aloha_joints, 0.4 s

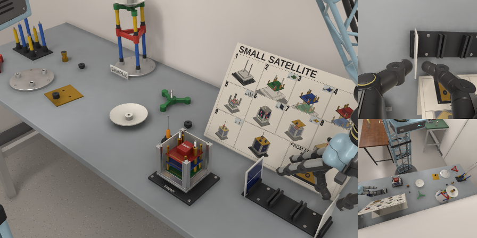R joints 75 80 15 69 -20 38 -128, 381 -688 106, 3 10 -99, 30 95 10, 14, tips 0 -20 176, 30 124 157, 0 17 178, -30 122 160. Torso joints 859. Base. Camera -328 -623 774, 74 33 -59, 41 -91 0
[1.315, 1.404, 0.270, 1.199, -0.345, 0.660, -2.240, 0.09, 0.000, -0.020, 0.176, 0.030, 0.124, 0.157, 0.000, 0.017, 0.178, -0.030, 0.122, 0.160, 0.859, 0.000, 0.000, 0.000]

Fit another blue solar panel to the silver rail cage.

[1.312, 1.429, 0.269, 1.175, -0.347, 0.655, -2.241, 0.00, 0.000, -0.012, 0.173, 0.030, 0.118, 0.161, 0.000, 0.006, 0.174, -0.030, 0.118, 0.164, 0.859, 0.000, 0.000, 0.000]
